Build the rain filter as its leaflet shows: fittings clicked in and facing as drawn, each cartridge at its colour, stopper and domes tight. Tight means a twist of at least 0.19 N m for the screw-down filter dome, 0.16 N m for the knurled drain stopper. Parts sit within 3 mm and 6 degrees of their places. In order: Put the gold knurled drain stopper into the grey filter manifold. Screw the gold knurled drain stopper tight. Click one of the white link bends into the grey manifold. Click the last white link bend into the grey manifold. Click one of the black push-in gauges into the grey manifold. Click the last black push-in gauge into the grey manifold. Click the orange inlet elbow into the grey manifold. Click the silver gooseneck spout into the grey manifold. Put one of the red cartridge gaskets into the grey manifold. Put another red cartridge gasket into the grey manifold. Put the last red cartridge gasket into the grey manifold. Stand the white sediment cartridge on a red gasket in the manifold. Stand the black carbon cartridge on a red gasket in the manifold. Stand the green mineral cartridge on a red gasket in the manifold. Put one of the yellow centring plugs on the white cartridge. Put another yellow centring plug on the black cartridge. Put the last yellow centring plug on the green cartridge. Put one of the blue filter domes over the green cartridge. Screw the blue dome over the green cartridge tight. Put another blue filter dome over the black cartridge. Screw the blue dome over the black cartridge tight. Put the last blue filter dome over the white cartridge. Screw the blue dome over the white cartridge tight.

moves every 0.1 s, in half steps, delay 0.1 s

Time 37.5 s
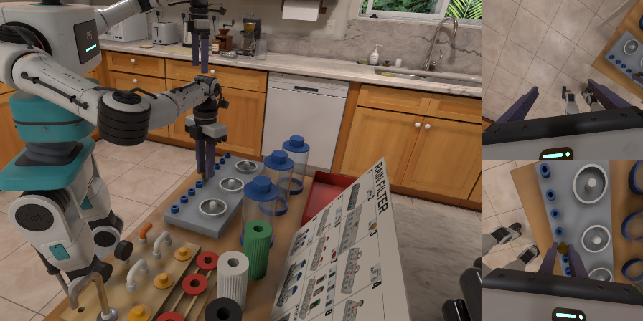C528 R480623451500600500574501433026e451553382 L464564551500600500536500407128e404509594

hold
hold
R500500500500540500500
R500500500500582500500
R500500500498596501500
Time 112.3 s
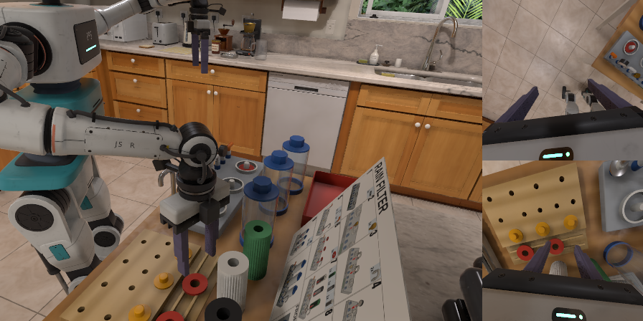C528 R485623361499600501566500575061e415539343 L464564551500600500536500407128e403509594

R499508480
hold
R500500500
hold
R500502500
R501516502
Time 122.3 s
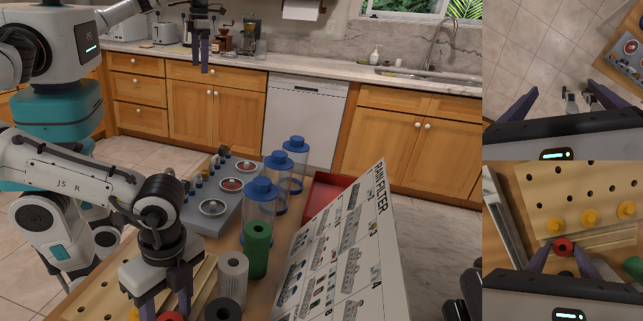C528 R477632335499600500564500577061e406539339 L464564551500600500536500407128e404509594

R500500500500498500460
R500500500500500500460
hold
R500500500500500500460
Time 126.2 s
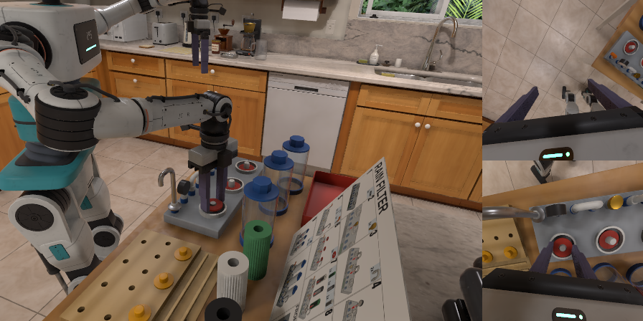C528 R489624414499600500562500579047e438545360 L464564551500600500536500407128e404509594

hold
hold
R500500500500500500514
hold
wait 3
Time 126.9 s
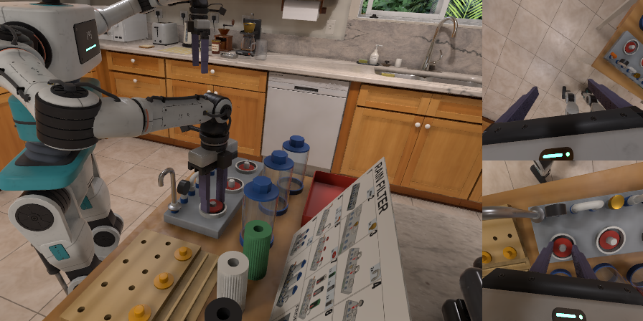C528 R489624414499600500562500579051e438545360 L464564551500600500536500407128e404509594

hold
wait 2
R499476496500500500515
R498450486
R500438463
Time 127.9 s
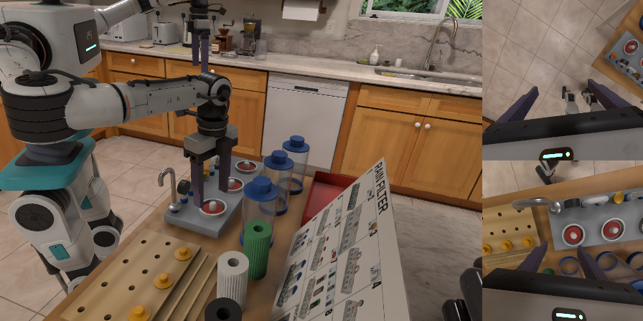C528 R489609402500600501562500579076e432540353 L464564551500600500536500407128e404509594

R514476398
R520482398
R524486400
R528486399e496488495
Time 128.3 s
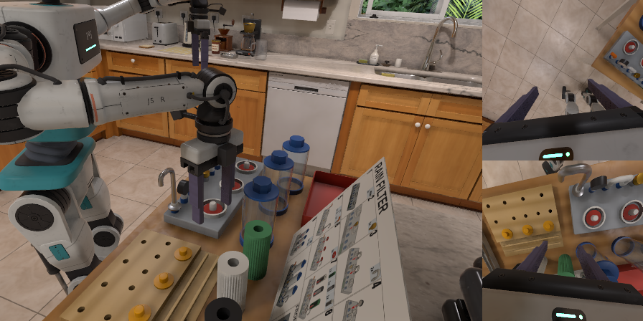C528 R493603377499600501562499578076e423537347 L464564551500600500536500407128e403509594

R533488400
R538492406
R537496415
R531502438497502500500
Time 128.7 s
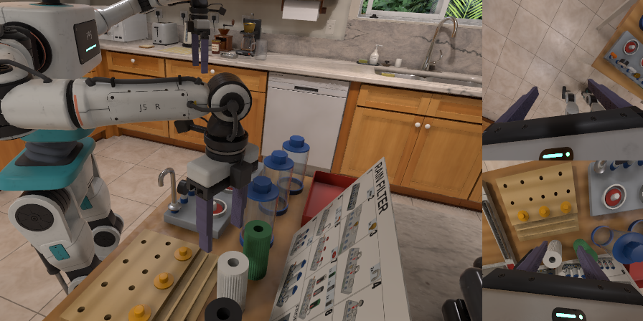C528 R500601355499600501562499578076e426536349 L464564551500600500536500407128e403509594

R521506463
R511506482
hold
hold
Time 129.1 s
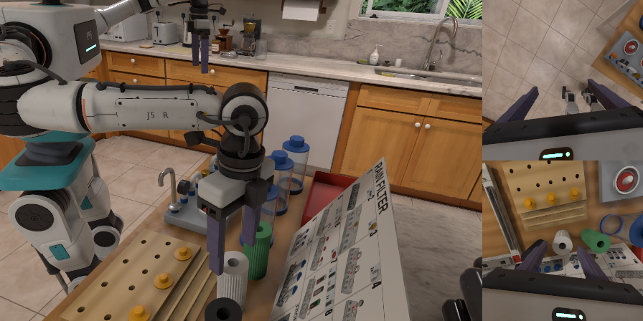C528 R504602348499600501563500578076e429536351 L464564551500600500536500407128e404509594

hold
R500520500
R500540500
R500548500
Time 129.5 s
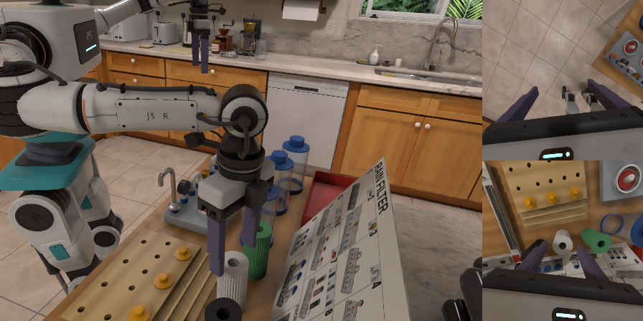C528 R504605348499600500563500578076e429538351 L464564551500600500536500407128e404509594

R500548500
R500546500
R500540500
R500524500
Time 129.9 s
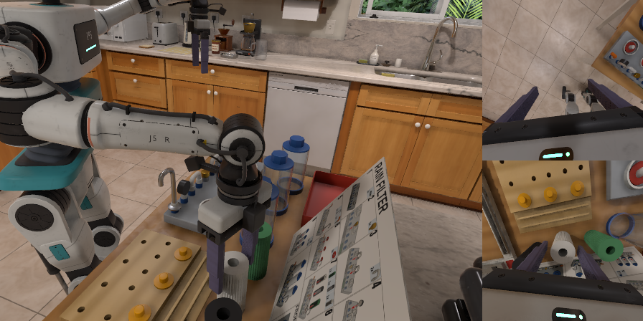C528 R504614348499600500563500578076e429540351 L464564551500600500536500407128e404509594

hold
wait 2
R500500500500500500460
R500500500500500500460
R500500500500500500460
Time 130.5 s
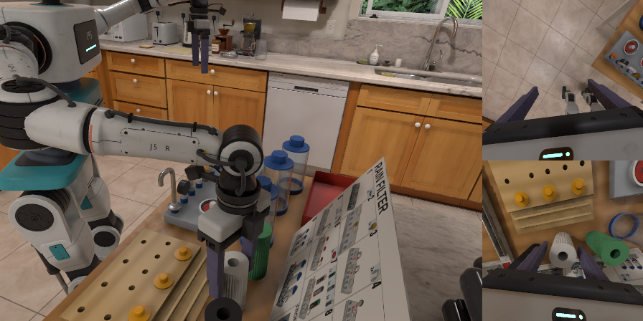C528 R504617348499600500563500578076e429541352 L464564551500600500536500407128e404509594

hold
R500500500500500500460
R500500500500500500460
R500500500500500500490
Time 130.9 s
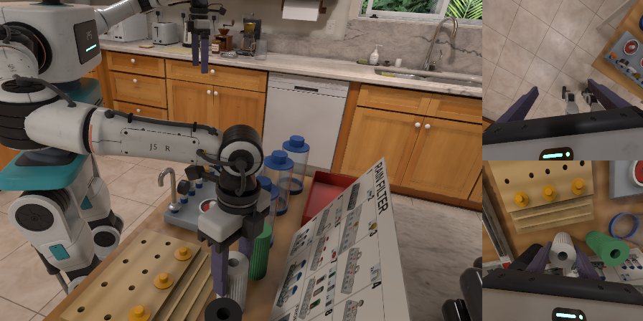C528 R504617348499600500563500578055e429541352 L464564551500600500536500407128e404509594

R500500500500500500490
R500500500500500500490
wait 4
R498474504
R495450515
R485438537e478474484
R476440561e477472483
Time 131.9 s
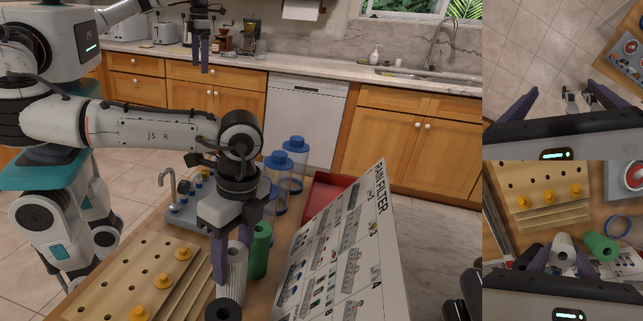C528 R502608352500600500563500578055e427538350 L464564551500600500536500407128e404509594

R472450580e481482487
R469462593
R473472600
R477480605
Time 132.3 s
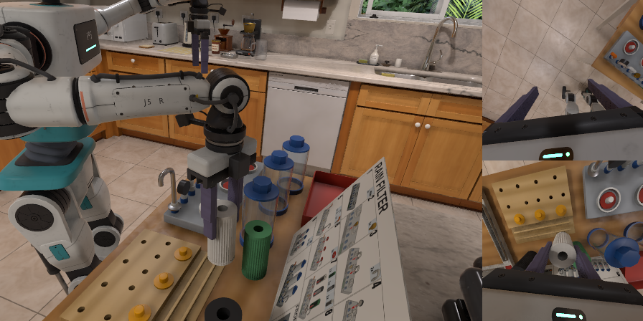C528 R497600368500600499563500578055e425536348 L464564551500600500536500407128e404509594

R481486606
R487490607
R491494609
R494496609e546496537
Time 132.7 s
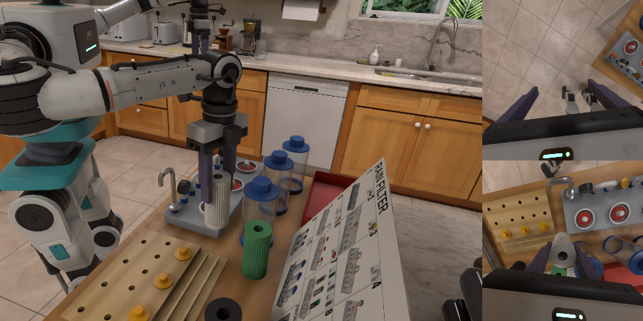C528 R493597394500600500563501578055e431536353 L464564551500600500536500407128e404509594

R499498609
R505500607
R510502606
R512502606
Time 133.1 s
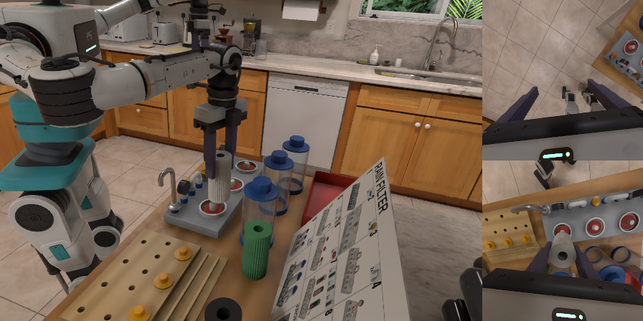C528 R494597415499600500563501578055e440536361 L464564551500600500536500407128e404509594

R518502606
R521504606e546498577
R525506605e544498587
R531506603e538496589
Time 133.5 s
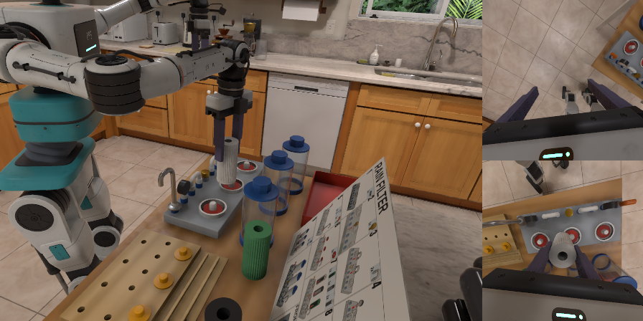C528 R498598438499600500563501578055e451536377 L464564551500600500536500407128e404509594

R534508600
R540506598
R544504594
R542508585
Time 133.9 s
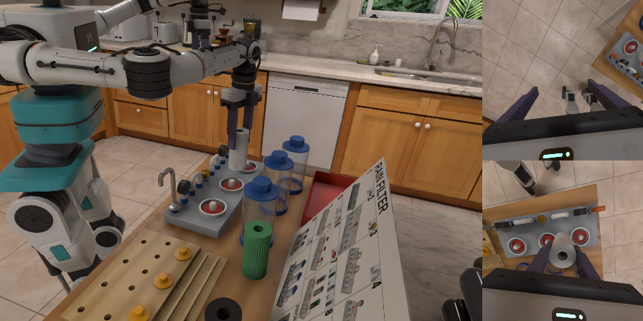C528 R506599460498600500563501578055e459536399 L464564551500600500536500407128e404510593

R535510562
R524512537
R513508515
hold
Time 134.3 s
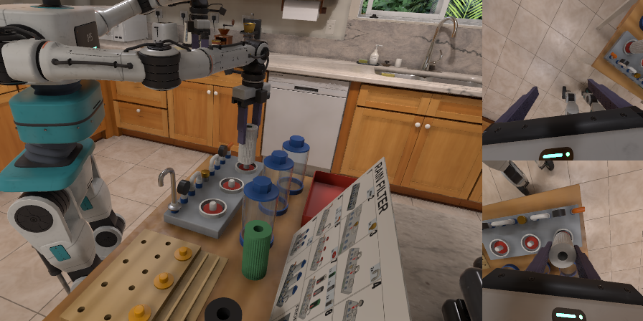C528 R512601472499600500563501578055e460537418 L464564551500600500536500407128e404510593

R502500499
hold
R500502500
R500514500
R500526500
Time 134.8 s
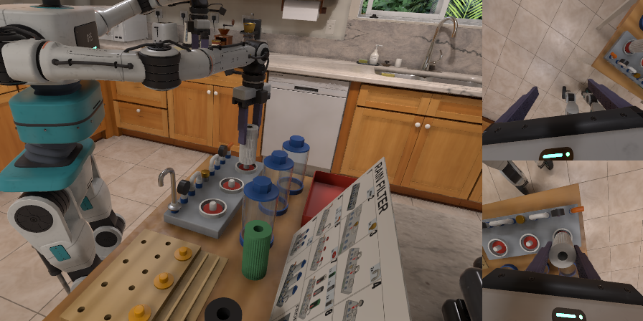C528 R512602472499600500563500578055e460537419 L464564551500600500536500407128e404510593

R500532500
R500528500
R500518500
hold
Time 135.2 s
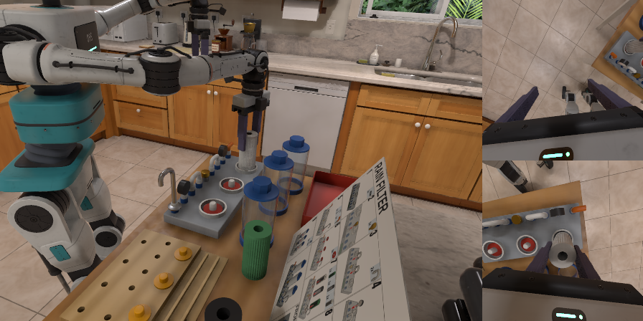C528 R512608472499600500563500578055e459540419 L464564551500600500536500407128e404510593

hold
hold
R500504500500500500518
hold
hold
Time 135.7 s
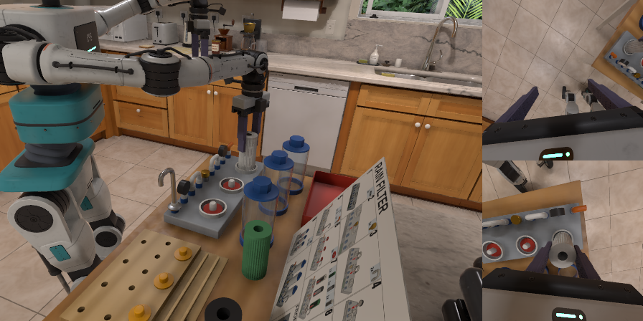C528 R512608472499600500563500578056e459540419 L464564551500600500536500407128e404510593

hold
hold
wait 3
R500470500
R502440499500502500500
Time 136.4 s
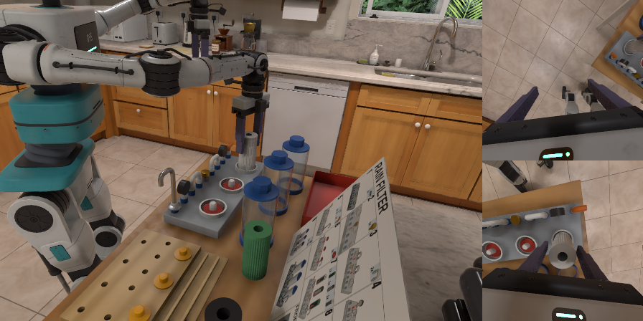C528 R512608472499600500563501578073e460540419 L464564551500600500536500407128e404510593

R500422497500512500500
R498420491500524500500
R496426483500532500500
R495436473500536500500e499464472
